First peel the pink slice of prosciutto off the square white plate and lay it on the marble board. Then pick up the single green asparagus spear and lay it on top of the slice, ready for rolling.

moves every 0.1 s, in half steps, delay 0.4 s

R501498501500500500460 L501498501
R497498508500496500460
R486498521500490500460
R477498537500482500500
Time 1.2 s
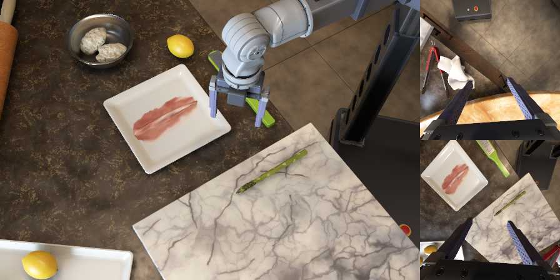C561 R515723387500600500597500478080e537661400 L680723257500600500597500478080e686661282

R471498554500474500460
R467498565500466500460
R463498575500462500464
R458498579500460500500
R456498579501458501500
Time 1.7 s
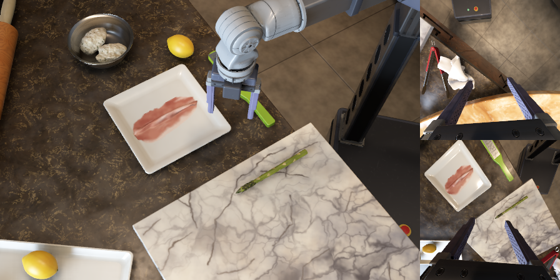C561 R512723392500600500599500486065e535661403 L680723257500600500597500478080e686661282

R453498579501458501500
R451498580500458500500
R453498581500460500500
R454498580500458500500
R460498572501462501500
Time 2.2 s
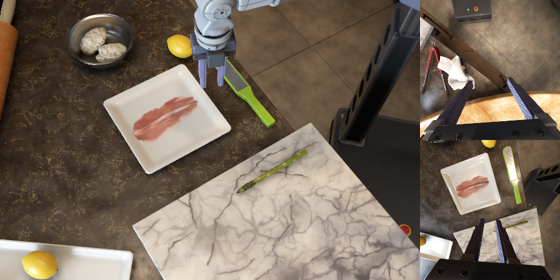C561 R502723411500600500598500520024e526661417 L680723257500600500597500478080e686661282

R466498561501470501500
R478498542501482501500
hold
R501498504500498500500
hold
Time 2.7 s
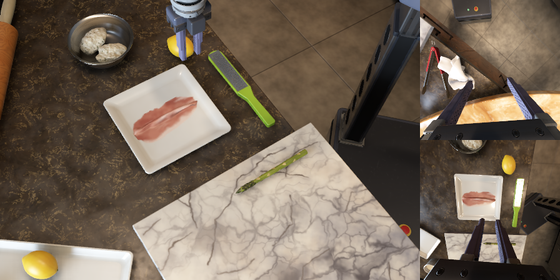C561 R490723429500600500586500551024e515661433 L680723258500600500597500478080e686661282

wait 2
R501504501e500506500 L503504500e500506500
R500514500e500516500 L503514500e500516500
R500526500e500528500 L501526499e500528500
R501536499e501538499 L501538499e500538500
R503546500e503544500 L501546499e500544500
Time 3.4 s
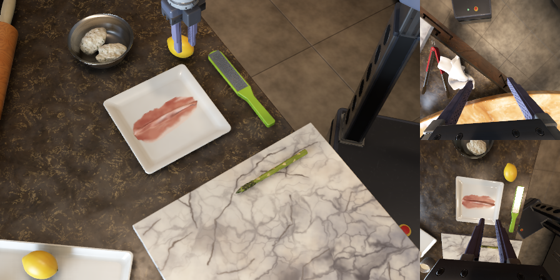C561 R488723433500600500583500556024e513661437 L680723257500600500597500478080e686661282

R503554500e503548500 L501556501e500548500
R503560500e501550501 L501562501e501550501
R501560501e501548501 L501562501e500548500
R501558501e501548501 L503560500e500548500
R501560501e500548500 L503562500e500548500
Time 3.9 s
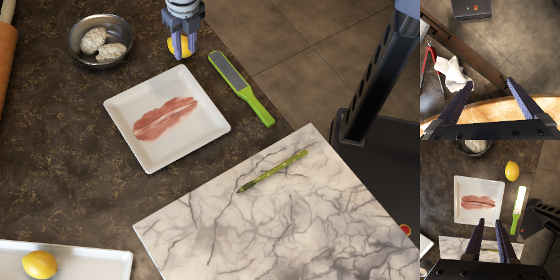C561 R488731433500600500583500556024e513668437 L680730257500600500597500478080e686668282

R501560499e501548499 L503562500e500548500
R501560499e501548499 L501560499e500548500
R503560500e501548499 L501560499e500548500
R503558500e501548501 L501560501e500548500
R501560501e501548501 L501562501e501548501
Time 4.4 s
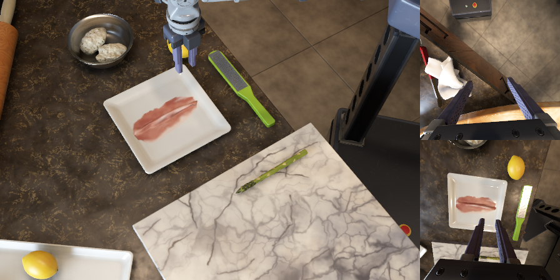C561 R488743433500600500583500556024e513680437 L680743257500600500597500478080e686680282

R500558500e500548500 L501560501e500548500
R501560501e500548500 L501562499e500548500
R503560500e503548500 L501562499e500548500
R503558500e503548500 L503560500e500548500
R501558499e500548500 L501560501e500548500
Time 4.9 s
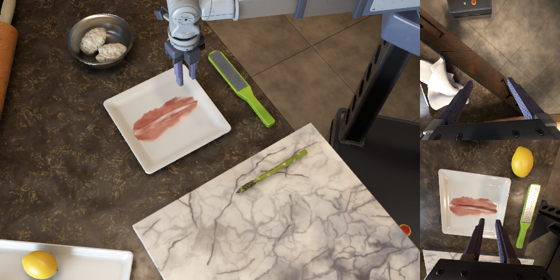C561 R488756433500600500583500556024e513693437 L680756257500600500597500478080e686693282

R501558499e500548500 L501560501e500548500
R500556500e500548500 L500558500e500548500
R501550501e501548501 L501552499e500548500
R501540501e501544501 L503542500e500544500
R503526500 L503526500
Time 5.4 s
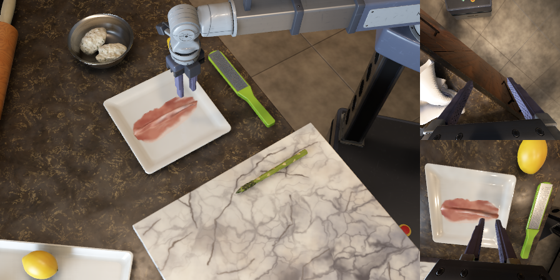C561 R488768433500600500583500556024e513705437 L680768257500600500597500478080e686705282

L501510501
hold
hold
hold
R506498497
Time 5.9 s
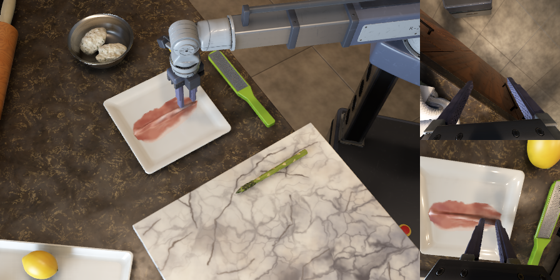C561 R488779433500600500583500556024e513716437 L680779257500600500597500478080e686716282

R509498495
hold
hold
hold
hold
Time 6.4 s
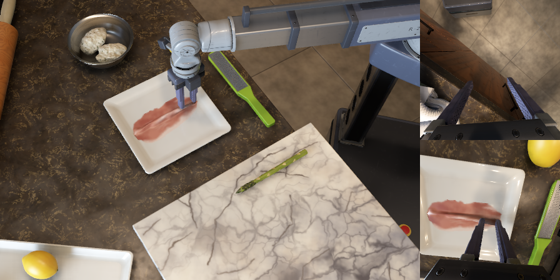C561 R489779433500600500583500556024e513716437 L680779257500600500597500478080e686716282

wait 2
R501500501 L503500500
R501502501 L503502500
R503504500 L501504499
R503504500 L500506500
R503506500 L500508500
R500508500 L501508501
R500508500 L503508500
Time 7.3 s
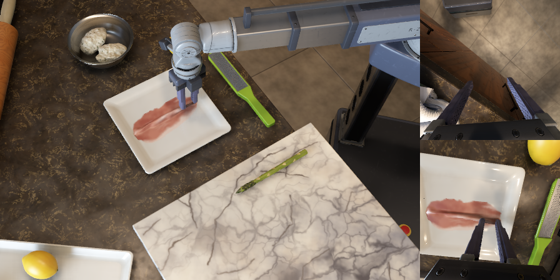C561 R489780433500600500583500556024e514717437 L680780257500600500597500478080e686717282

R500506500 L503508500
R503506500 L501506499
R503504500 L500506500
R503502500
hold
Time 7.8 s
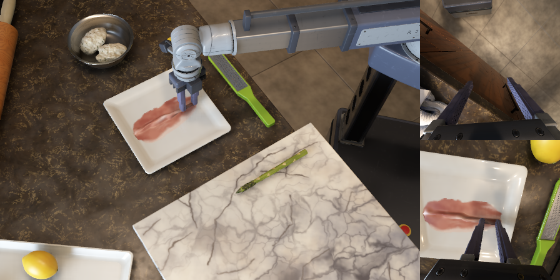C561 R489782433500600500583500556024e514719437 L680782257500600500597500478080e686719282

hold
R500498500
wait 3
R500498500500500500497
hold
R500498500500500500497
R501498501500500500497
hold
R500498500500500500497
hold
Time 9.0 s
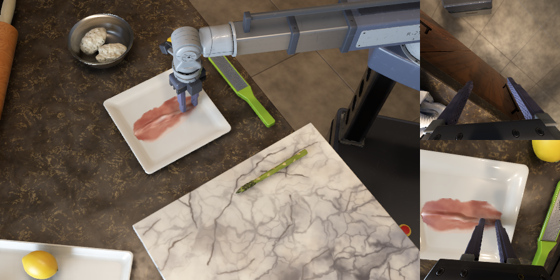C561 R489783433500600500583500556024e514720437 L680783257500600500597500478080e686720282

R501498499500500500497
hold
R501498501500500500497
hold
R500498500500500500497
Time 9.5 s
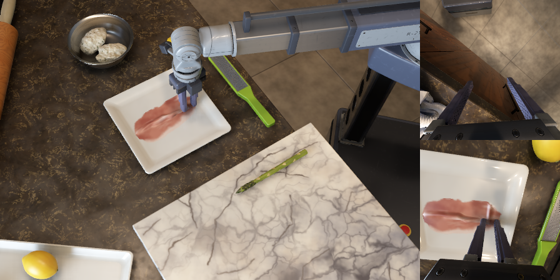C561 R489783433501600500583500556019e514720437 L680783257500600500597500478080e686720282

hold
R500498500500500500497
hold
R501498501500500500497
hold
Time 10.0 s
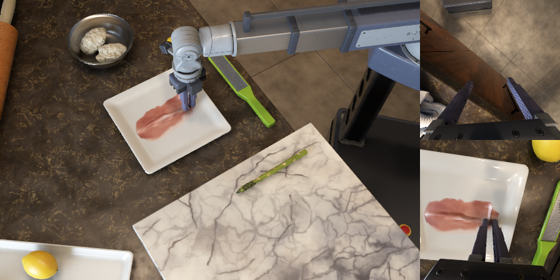C561 R489783433501600500583500556010e514720437 L680783257500600500597500478080e686720282

hold
hold
hold
R501496499501500501506 L500496500
R501488499e501490499 L500488500e500490500
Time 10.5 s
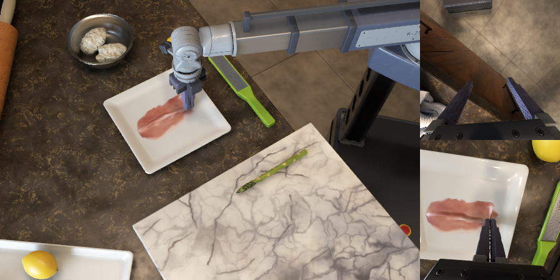C561 R489783433501600500583500556002e514720437 L680783257500600500597500478080e686720282

R500476500e500478500 L501476499e500478500
R501468501e499472501 L503470500e500472500
R501474501 L503476500
hold
hold
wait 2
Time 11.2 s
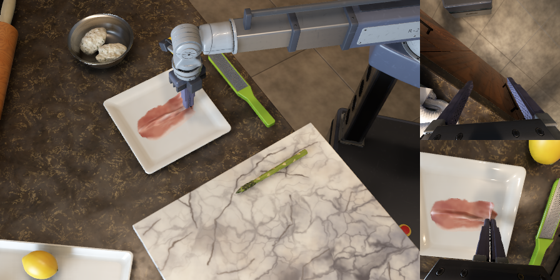C561 R489780433500600500583500556002e514717437 L680780257500600500597500478080e686717282

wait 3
R501498499495500507500
R501496499489500515500
R499492499483500523500
R494488497479500530500
R493482493477500532500
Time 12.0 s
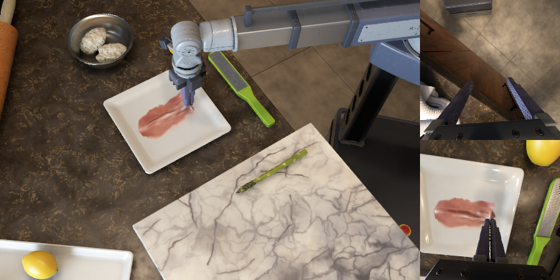C561 R489778433500600500583500556002e514716437 L680778257500600500597500478080e686716282

R491476490477500534500
R485470489477500534500
R482464489477500534500
R478458488477500534500
R475452485477500534500
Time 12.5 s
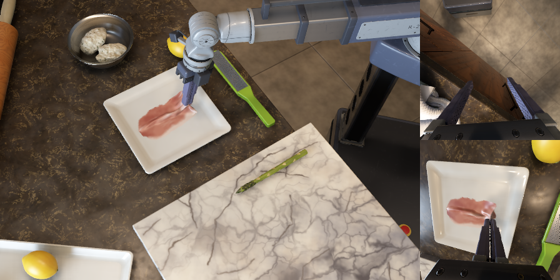C561 R488777432481597487581523554002e525716443 L680778257500600500597500478080e686716282

R471448480476500533500
R470442479476500533500
R468438477477500534500
R466432474476500536500
R470438476479500530500
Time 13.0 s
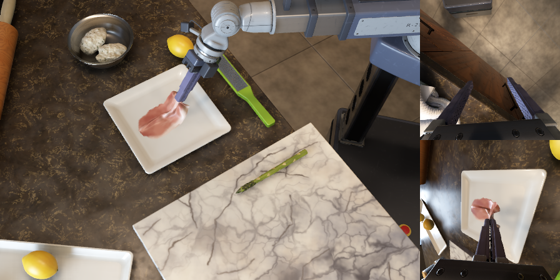C561 R483768429455584470569555547002e536716450 L680778257500600500597500478080e686716282

R482460486
R495484494495500507500
R500494500
hold
hold
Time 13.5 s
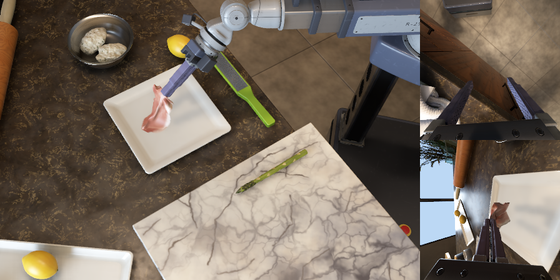C561 R475754423435562456551579534002e541716452 L680778257500600500597500478080e686716282

hold
hold
hold
R503498500
hold
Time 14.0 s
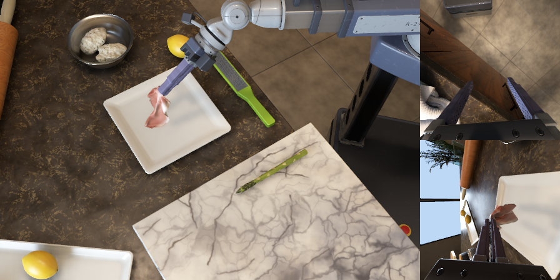C561 R474753423433559454549581532002e541716452 L680778257500600500597500478080e686716282

hold
hold
R501496499499500501500
R496488496497500506500
R490478493495500510500
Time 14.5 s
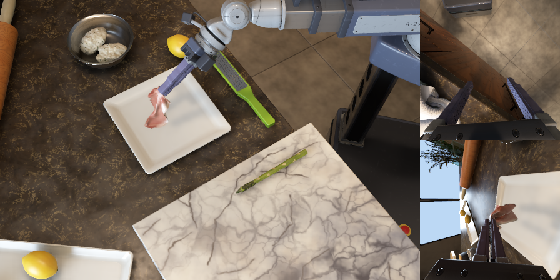C561 R474753423433559455549581533002e541716452 L680778257500600500597500478080e686716282

R484466485491500514500
R477456481488500519500
R471446478483500523500
R470438476483500526500
R473444479483500523500
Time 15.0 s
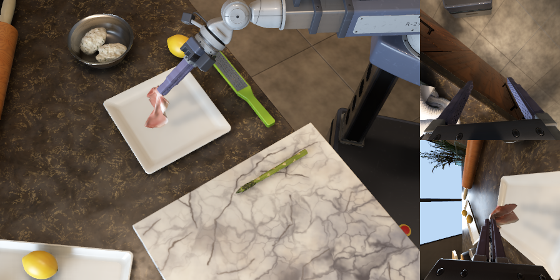C561 R473751422431556454547583531002e541716452 L680778257500600500597500478080e686716282

R479454484488500519500
R489472491
R499486496497500506500
hold
hold
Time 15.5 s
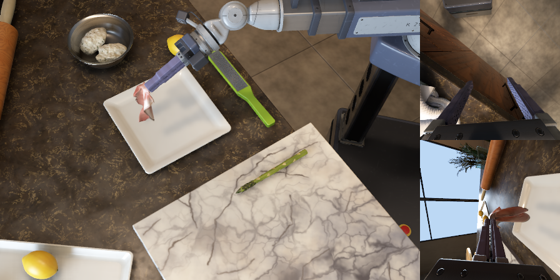C561 R466739417423538448531593521002e540716451 L680778257500600500597500478080e686716282

R501498501
hold
hold
R501498501
hold
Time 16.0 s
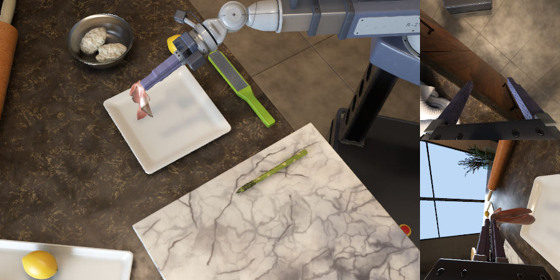C561 R465736415422532447527595518002e539716450 L680778257500600500597500478080e686716282

hold
hold
hold
hold
hold
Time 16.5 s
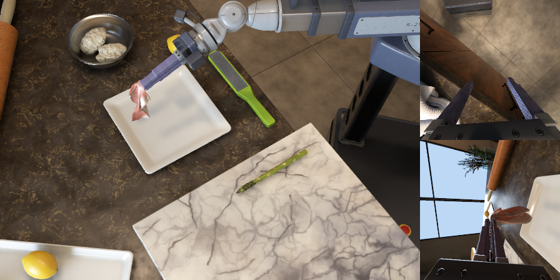C561 R465736416422532447527595518002e539716450 L680778257500600500597500478080e686716282

hold
hold
hold
hold
hold
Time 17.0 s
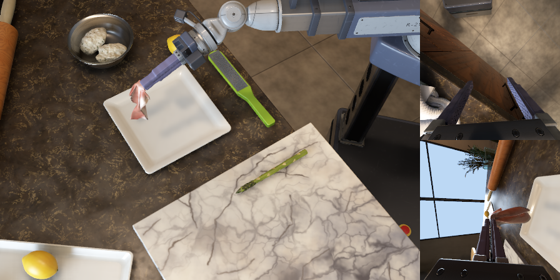C561 R465736416422532447527595518002e539716450 L680778257500600500597500478080e686716282

hold
hold
hold
hold
hold
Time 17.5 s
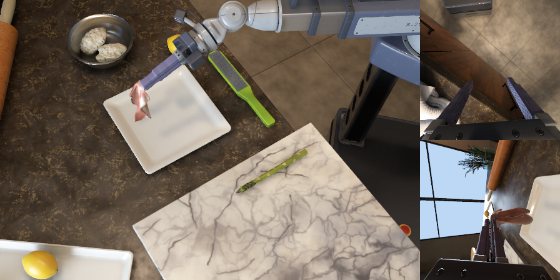C561 R465736416422532447527595518002e539716450 L680778257500600500597500478080e686716282

hold
hold
hold
hold
hold
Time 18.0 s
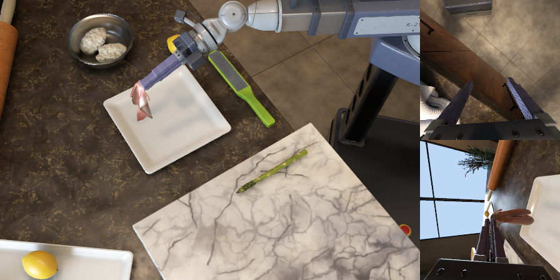C561 R465736416422532447527595518002e539716450 L680778257500600500597500478080e686716282

hold
hold
hold
hold
hold
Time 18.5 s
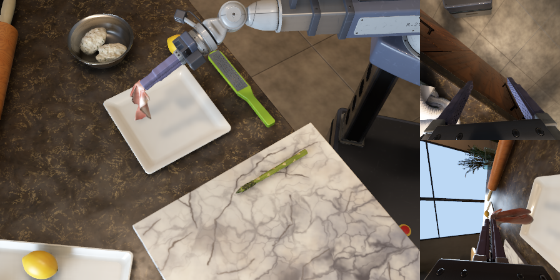C561 R465736416422532447527595518002e539716450 L680778257500600500597500478080e686716282

hold
hold
hold
hold
hold
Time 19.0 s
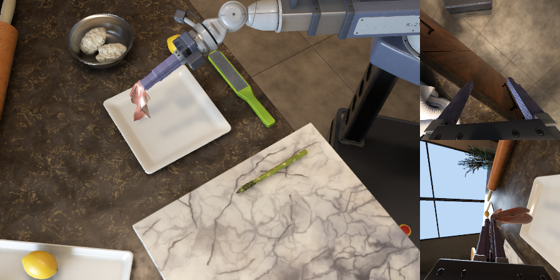C561 R465736416422532447527595518002e539716450 L680778257500600500597500478080e686716282

hold
hold
hold
hold
hold
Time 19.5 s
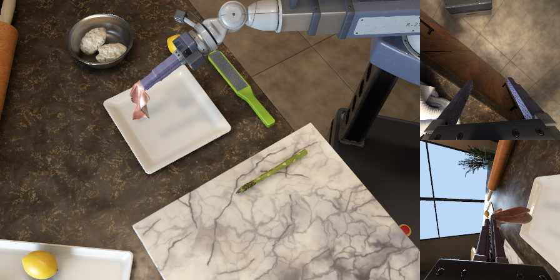C561 R465736416422532447527595518002e539716450 L680778257500600500597500478080e686716282

hold
hold
hold
hold
hold
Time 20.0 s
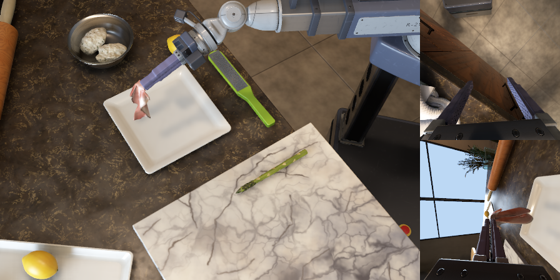C561 R465736416422532447527595518002e539716450 L680778257500600500597500478080e686716282

hold
hold
hold
hold
hold
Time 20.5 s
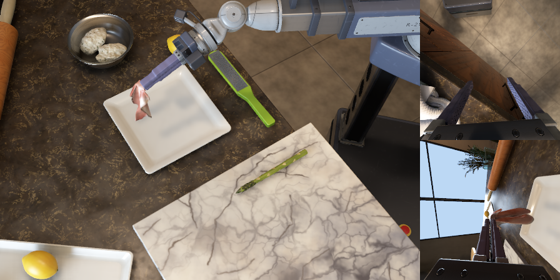C561 R465736416422532447527595518002e539716450 L680778257500600500597500478080e686716282

hold
hold
hold
hold
hold
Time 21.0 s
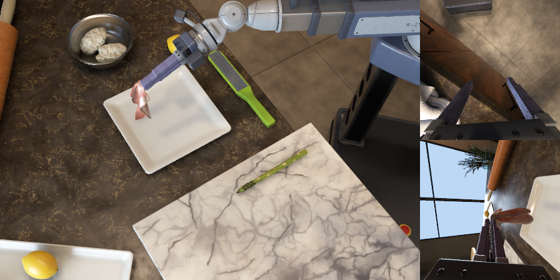C561 R465736416422532447527595518002e539716450 L680778257500600500597500478080e686716282

hold
hold
hold
hold
hold
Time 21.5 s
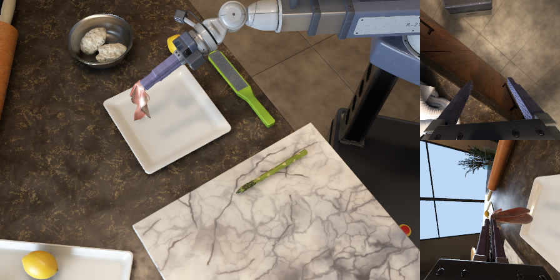C561 R465736416422532447527595518002e539716450 L680778257500600500597500478080e686716282

hold
hold
hold
hold
hold
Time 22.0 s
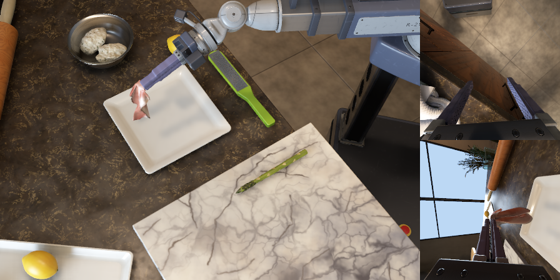C561 R465736416422532447527595518002e539716450 L680778257500600500597500478080e686716282

hold
hold
R503498497
R515496475
R530496450
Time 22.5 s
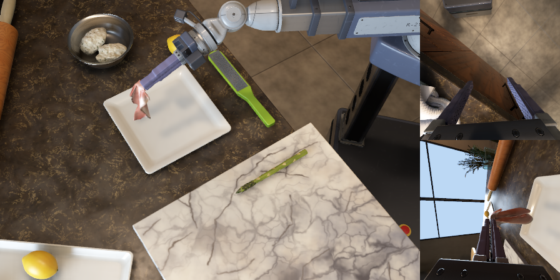C561 R465736416422532447527595518002e539716450 L680778257500600500597500478080e686716282

R546496423499502501500
R555496403
R560496394
R558496392
R557498393500500500500
R557498391
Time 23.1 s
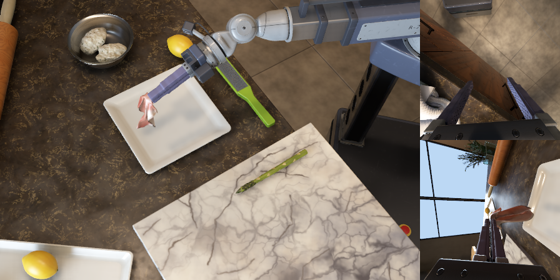C561 R472736402421532448527595518002e547716439 L680778257500600500597500478080e686716282

R558498392500502500500
R560498391
R564496390
R567496390
R567500392
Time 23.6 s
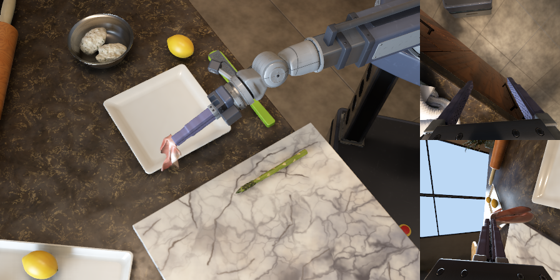C561 R485736378421532448527595518002e556716423 L680778257500600500597500478080e686716282

R568508402502502496500
R577528427508502488500
R585550460514502479500
R585568501518500470500
R579576530521500464500
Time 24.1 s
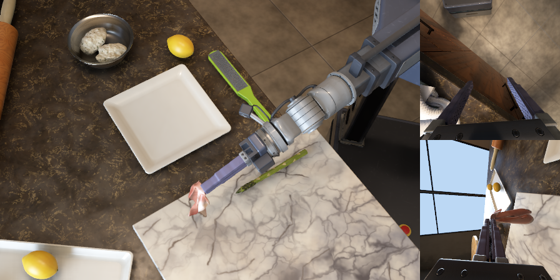C561 R500736351420533449527595518002e568716401 L680778257500600500597500478080e686716282

R576580544523498463500
R572578546524498461500
R565572541524500461500
R559566538523500463500
R555562534524500461500
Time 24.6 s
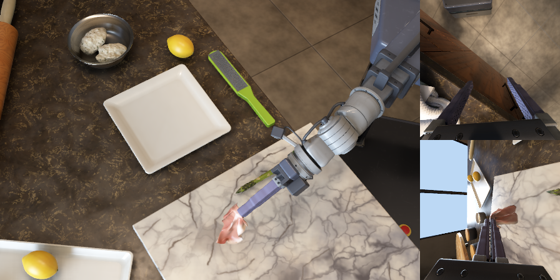C561 R520750347429555456547584529002e580716393 L680778257500600500597500478080e686716282

R550556530524500461500
R546550526524500461500
R541542524523500463500
R536536521524500461500
R528530518526500463500
